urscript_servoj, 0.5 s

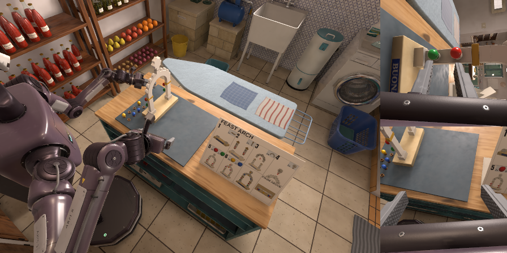R joints 59 105 -21 138 -61 25 -67, 412 -253 372, 58 41 -71, 57 -82 0, 110. L joints 16 17 15 87 -59 -15 -84, 658 239 140, 79 -55 -27, 6 -37 93, 31. Torso joints 780. Base. Camera 254 -610 968, 39 44 -81, 80 -60 6
servoj([1.0380, 1.8266, -0.3738, 2.4042, -1.0671, 0.4417, -1.1743]) # right
rq_move(0) # right
servoj([0.2817, 0.3029, 0.2692, 1.5108, -1.0289, -0.2680, -1.4701]) # left
rq_move(183) # left
set_torso([0.780])
set_base([0.000, 0.000, 0.0000])

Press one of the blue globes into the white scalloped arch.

servoj([1.0380, 1.8277, -0.3779, 2.4053, -1.0640, 0.4392, -1.1749]) # right
servoj([0.2004, 0.4117, 0.2017, 1.7446, -1.1379, -0.4660, -1.4793]) # left
set_torso([0.781])
set_base([0.000, 0.000, 0.0001])
